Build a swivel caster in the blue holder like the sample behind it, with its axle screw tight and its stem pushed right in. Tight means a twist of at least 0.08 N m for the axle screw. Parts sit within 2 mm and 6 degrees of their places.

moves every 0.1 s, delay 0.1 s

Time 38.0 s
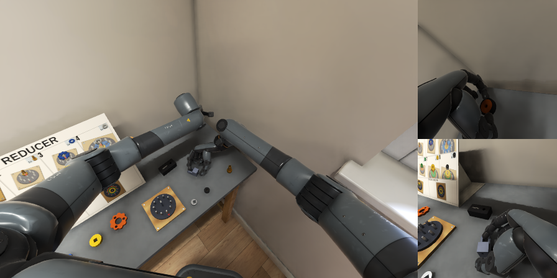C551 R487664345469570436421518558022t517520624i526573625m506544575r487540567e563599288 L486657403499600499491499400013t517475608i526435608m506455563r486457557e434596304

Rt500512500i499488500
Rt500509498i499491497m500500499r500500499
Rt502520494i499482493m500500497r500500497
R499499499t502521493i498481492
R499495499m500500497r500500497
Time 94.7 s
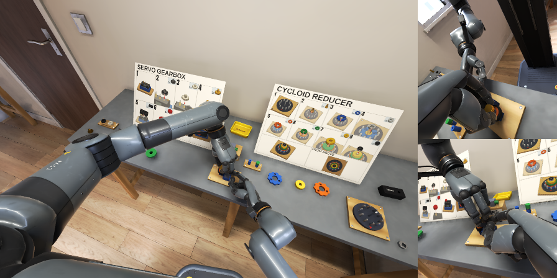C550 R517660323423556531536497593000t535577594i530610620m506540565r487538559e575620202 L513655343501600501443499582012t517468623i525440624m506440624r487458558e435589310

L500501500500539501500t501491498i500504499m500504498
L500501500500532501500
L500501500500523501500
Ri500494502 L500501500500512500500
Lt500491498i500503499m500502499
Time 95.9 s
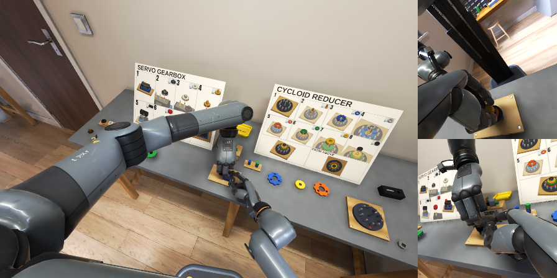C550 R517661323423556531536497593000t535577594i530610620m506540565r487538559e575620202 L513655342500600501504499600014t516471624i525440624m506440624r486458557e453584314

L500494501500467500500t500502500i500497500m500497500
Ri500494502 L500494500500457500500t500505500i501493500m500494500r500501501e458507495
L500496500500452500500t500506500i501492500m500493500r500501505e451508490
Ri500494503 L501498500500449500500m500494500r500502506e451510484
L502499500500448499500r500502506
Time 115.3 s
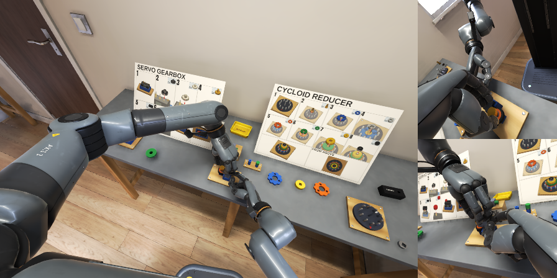C550 R517660323423556531536497593000t535577594i529610621m506540565r487538559e575620202 L513653342498600501426498567028t517476624i525431625m506431624r487459561e429578314

Ri500494502 L502500500500453499500m500499500r500501504e467494488
Ri500494502 L501500501500458499500
Ri500494502 L500500503501460499500r500500501
Ri500494502 L499501504501458499500
Ri500494502 L498501504501455499500e489539472
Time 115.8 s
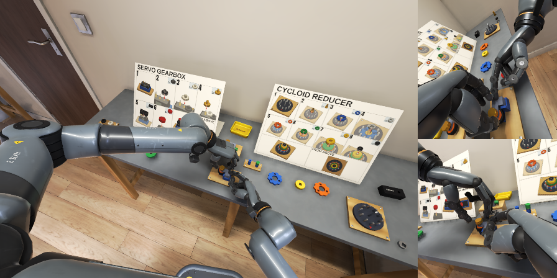C550 R517660323423556531536497593000t535577594i530610621m506540565r487538559e575620202 L514652342498600500401498490031t517477624i526429625m506429624r487460566e412577307

Ri500494502 L497502503501451500500e498548469
Ri500494502 L498502501501447500500
Ri500494502 L500502500501446500500
Ri500494502 L502502499501446500500
Ri500494502 L502502500502449501500e539533487
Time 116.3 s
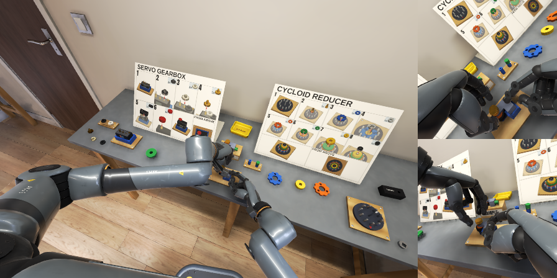C550 R517660323423556531536497593000t535577594i530610621m506540565r487538559e575620202 L513652343499600498447498416031t517477624i526429625m506429624r487460566e414599293

Ri500494502 L501504500502457501500
Ri500494502 L500505501501468501500
Ri500494502 L500504501500482501500
Ri500494502
Ri500494502 L500501501500499501500
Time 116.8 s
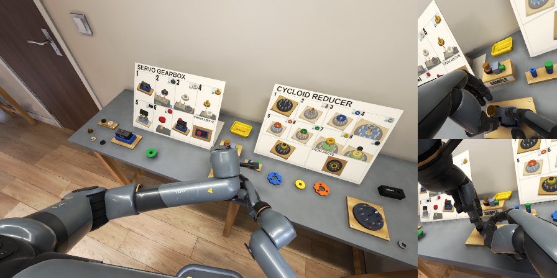C550 R517660323423556531536497593000t535577594i530610621m506540565r487538559e575620202 L513654342500600499511499401031t517477624i526429625m506429624r487460566e430611288

Ri500494502
Ri500494502 L500500501
Ri500494502 Le505508489
Ri500494502 Le512518475
Le518523467
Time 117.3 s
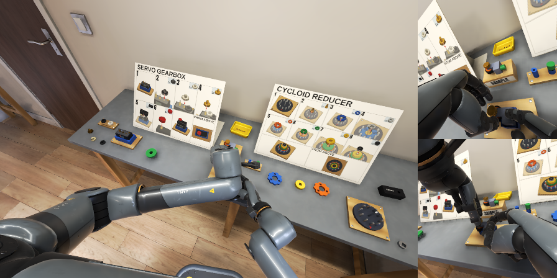C551 R517661323423556531536497593000t535577594i530610621m506540565r487538559e575620202 L513654342500600499512499401031t517477624i526429625m506429625r487460566e431613286

Le521522465
Ri500494502 Le523518465
Ri500494502 Le524514467
Le517509478
hold
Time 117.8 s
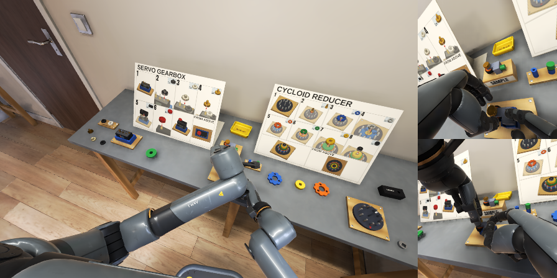C550 R517661323423556531536497593000t535577594i530610621m506540565r487538559e575620202 L513654342500600498512498401031t517477624i526429625m506429625r487460566e443623268

Ri500494502
Ri500494502
hold
L500501501t500496500i500504500m500503500
L501504501t500494500i500505500m500505500
L501506501i499505500m500505500e495499503
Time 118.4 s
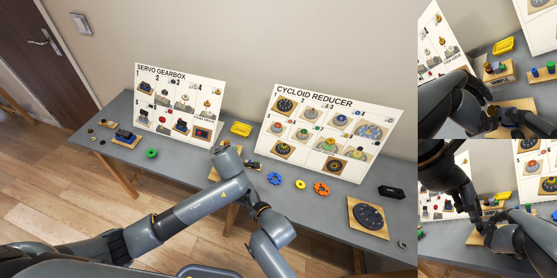C550 R517660323423556531536497593000t535577594i530610621m506540565r487538559e575620202 L513654342499600499512499401030t517477624i526430625m506430624r487460566e444624266

L500505500t500495500i499505500m500505500e495498504
Lt500495500i500505500m500505500
Lt500495498i500503499m500502499
L500500501500501500500t501485495i500506497m500506497r500500498
Ri500494502 L500500501500509500500t501485495i500506498r500500497
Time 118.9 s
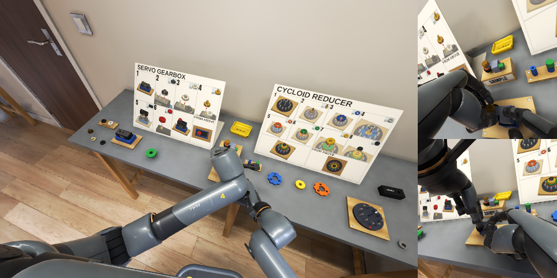C550 R517661323423556531536497593000t535577594i530610621m506540565r487538559e575620202 L513656342499600499512499401016t517470624i525438625m506438624r487460566e443624267

Ri500494502 L500500501500518500500t502481493i499509497m500507497
L500499501500528499500t503472488i499514495m500510495r500500497
Ri500494502 L500499501500535499500r500500497
Ri500494502 L500499502500540500500i499516495m500511496e462486516
Ri500494502 L501498502500543500500t504474490i499515495m500510496r500500497
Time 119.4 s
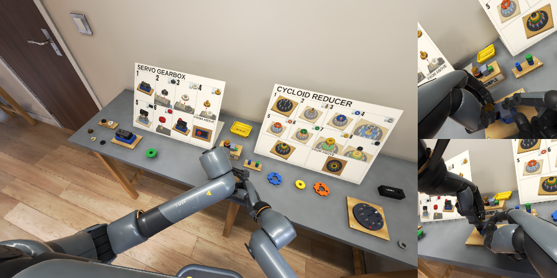C550 R517661323423556531536497593000t535577594i530610620m506540565r487538559e575620202 L513656342499600499475499403010t517466622i525438624m506440622r487460562e433622269

Ri500494502 L501498502500543499500t503476490i499514495m500509496
Ri500494502 L501499502500543499500t503479492i499511496m500507497r500499497
Ri500494502 L501498501500543499500t502484494i499508497m500505498
L501498501499543499500t502487496i499507498m500503499r500499498
L501498501499542500500t502489497i500506498m500502499r500499499
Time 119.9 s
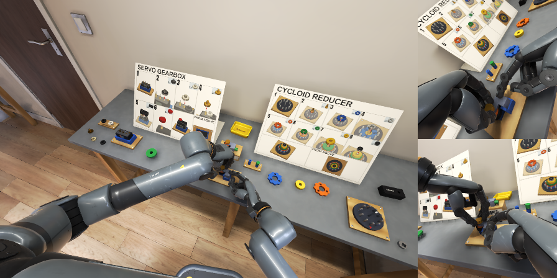C550 R518661323423556531536497593000t535577594i530610620m506540565r487538559e575620202 L513656343498600501414499449010t517467623i525438624m506441623r487459558e417609283

L501499500499539500500t501491497r500499499
L501499499499539499500r500499499
Ri500494503 L502499499499539499500t501490497
L501499499499539500500t502485495i499508497m500504498
Ri500494502 L501499499499540500500t502482494i499510497m500506497
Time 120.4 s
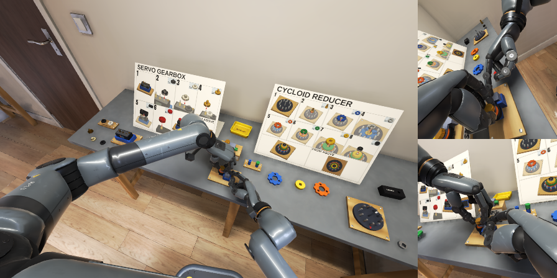C550 R517661323423556531536497593000t535577594i530610620m506540565r487538559e575620202 L513656342499600501401499514012t517467623i525438624m506440623r486457557e419596299

Ri500493502 L500500500499542500500t503481494
Ri500493502 L500500500500543500500t503480493i499510497m500507497
Ri500495502 L500501499500543500500
L500501499500542501500t502482494m500506498e540486515
Ri500495501 L499501499500541501500t502483495i499509497m500505498
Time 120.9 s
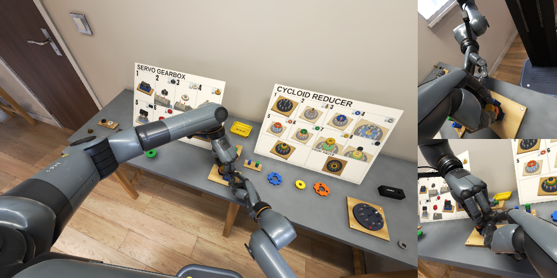C551 R517661323423556532536496593000t535577594i529609621m506540565r487538559e574620202 L513655342500600502438499578010t517467623i525439624m506441623r486457556e436590309

Ri500496501 L499501499500538501500t502484495i499508497m500504498
L499501499500531501500t502486496i499507498
Ri500495501 L500501500500522501500t502488496i500505498m500502499
L500501500500511501500t502489497i500505499
Ri500495502 Lt501490497i500504499m500501500
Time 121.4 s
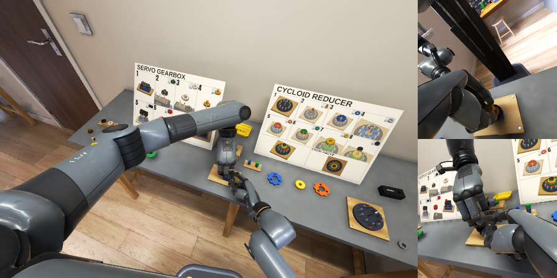C551 R517661323423556531536497593000t535577594i530610620m506540565r487538559e574620202 L513656342501600501502499600011t517468623i525439624m506441623r486457556e452585313

Ri500494502 Lt501489497i500505499
Ri500494502 Lm500502499
Ri500494502 Lt501492498i500504499m500501499
Ri500494502 L499501499t500498500i500501500
Ri500494502 L499499499500498501500t500501500i500499500m500499500
Ri500494502 L499497500500489501500t500501500i500498500m500498501e488498501
L500495500501477500500t500501500i500497500m500497501
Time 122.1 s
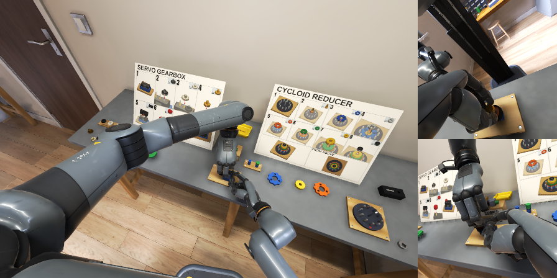C551 R517661323423556531536497593000t535577594i530610620m506540565r487538559e575620202 L513655342501600500504500600014t517471624i525439625m506441623r486457556e453585313

Ri500494503 L499494500501465500500t500501499i500497500m500497500
Ri500494503 L499495500500457500500t500505499i501493500m500493500r500501502
L500498501500452500500t500506500i501493500m500492501r500501505
Ri500494502 L501500500500449499500r500501505
Ri500494502 L502500500500448499500r500501505e453510479
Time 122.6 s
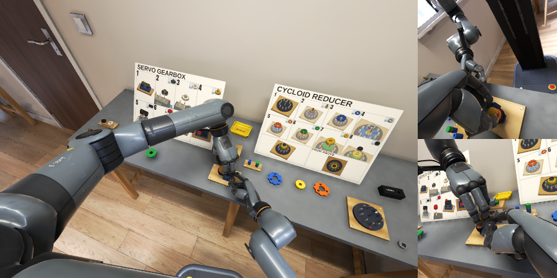C550 R517661323423556531535497593000t535577594i530610621m506540565r487538559e575620202 L513653342499600502443498582026t517475623i525432624m506433624r487458558e435588310

Ri500494502 L502500500500448499500m500498500r500501505
Ri500495501 L501500501500449499500m500499500r500501505
Ri500495501 L501500501500451499500
Ri500495501 L500500502500451499500
Ri500494502 L499500502501451499500e491529467
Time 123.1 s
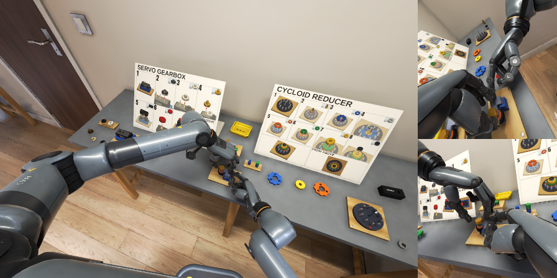C550 R517661323423556531536497593000t535577594i530611620m506540565r487538559e575620202 L514652342498600500400498503031t517478624i526429625m506430624r487460566e415594299

Ri500494502 L499501503501449500500
Ri500494502 L499502502501448500500
L500502501501448500500
L500502500501448501500
Ri500493503 L500501501501449501500
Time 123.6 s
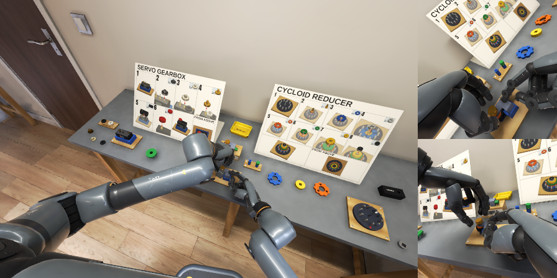C550 R517661323423556531536497593000t535577594i530611620m506540565r487538559e575620202 L513653342500600498438498422031t517478624i526429625m506430624r487460567e419611281

Ri500493503 L501502501502454501500
Ri500493503 L501503501501463501500
Ri500493502 L500504501501472501500
L500503502501485501500
hold
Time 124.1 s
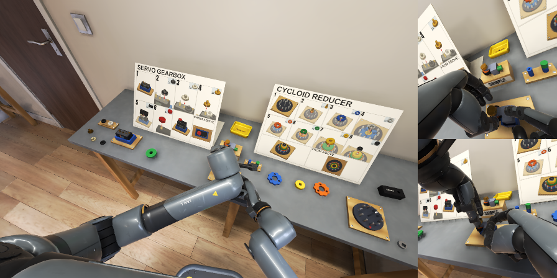C550 R517661323423556531535497593000t535577594i530610621m506540565r487538559e575620202 L513654342501600499508499400031t517478624i526429625m506430624r487460567e438621273

hold
Lt500499500
Ri500493502 L500504501t500494500i500505500m500504500
Ri500493502 L500506501
Ri500493502 L499505500t499495500m500504500
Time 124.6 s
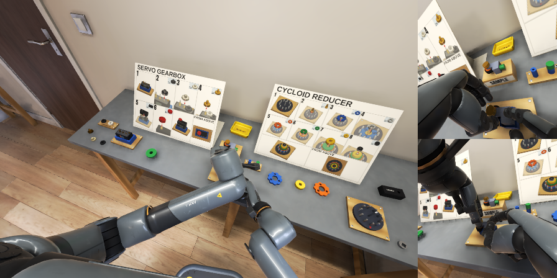C550 R517661323423556531536497593000t535577594i530610620m506540565r487538559e575620202 L513655342500600499512500401026t517475624i525432625m506431624r487460567e439621272

Ri500493503 Lt500496500i500505500m500504500
Ri500493503 Lt500496500i500505500m500504500
Ri500493503 L501500501500501500500t500496500m500504500
Ri500493502 L501500501500508500500t501492498i500502499m500502499r500500499e491497505
Ri500493502 L501500501499517500500t502483494i500506497m500506497r500500497
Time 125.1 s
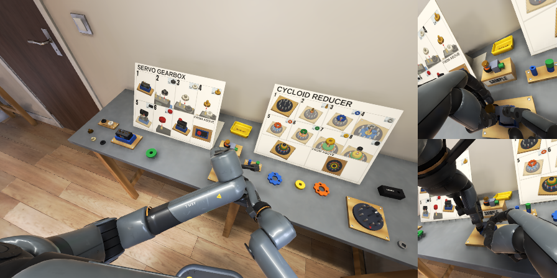C550 R517661323423556531536497593000t535577594i530610621m506540565r487538559e575620202 L513656342500600500510500401016t517470624i525438625m506438624r487460567e439622272

Ri500494502 L499500501499527500500t503479492i499508497m500507496
Ri500493502 L499499501500535500500t502483493m500506497r500500497
Ri500493502 L500498502500540500500t502481492i499511496m500507497r500500497e464482515
Ri500493502 L500498502500542500500t502480492i499512496m500508497r500500497
Ri500493502 L500498502500541499500t502477491i499514495m500509496r500500497
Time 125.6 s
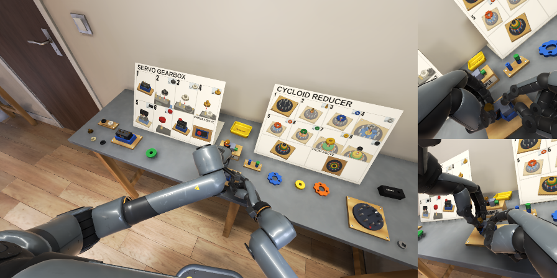C550 R517661323423556531536497593000t535577594i530610620m506540565r487538559e575620202 L513656342498600499460499408011t518466622i525438624m506439623r487460563e425616277

L500498502500541499500r500500497
L500499502499538499500m500509497
Ri500493503 L500499501499536499500t502478492i499512496m500508497r500499498
Ri500493503 L501499501500535499500t502480493m500507498r500499498
Ri500493503 L501499500500534500500t501482494i499511497
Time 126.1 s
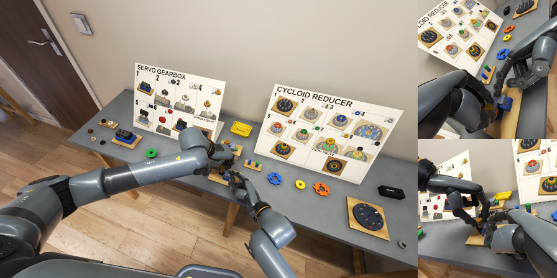C550 R517661323423556531536497593000t535577594i530610621m506540565r487538559e575620202 L513656342499600500407499463010t517466623i525438624m506440623r487459558e413602290

Ri500493502 L501499500499532500500t501484494i499510497m500505497r500499499
Ri500493502 L501499500499531500500t501486495i499508498m500505498
Ri500493502 L501500500499531500500t501488496i500506498m500503498r500499499
Ri500493502 L501500499499531500500t501489497m500503499
Ri500493502 L501500499499532500500
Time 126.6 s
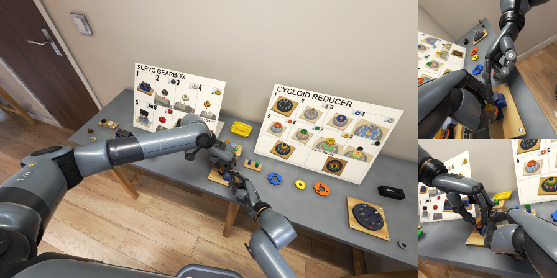C551 R518661323423556531536497593000t535577594i529610621m506540565r487538559e575620202 L513656342499600501402499521011t516467623i525439624m506440623r486458556e416591302

Ri500494502 L502500499499533500500t502487496
Ri500494502 L501500500499536500500
Ri500494502 L500500500500540500500
Ri500494502 L500501499500542501500
Ri500494502 L500501499500543501500i499507498m500503499
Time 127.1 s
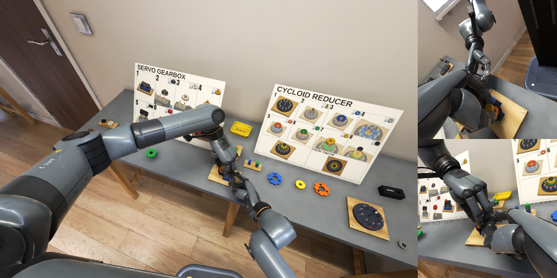C551 R517661323423556532536497593000t535577594i529610621m506540565r487538559e574620202 L513655343501600502436499577011t517467623i525439624m506440623r486457556e431587310

Ri500494502 L500502499499542501500t501486496
Ri500494502 L499502499500539501500
Ri500494502 L499501499500532501500
Ri500494502 L500501499500523501500
Ri500494502 L500501499500512502500t501487496i500505499m500502499
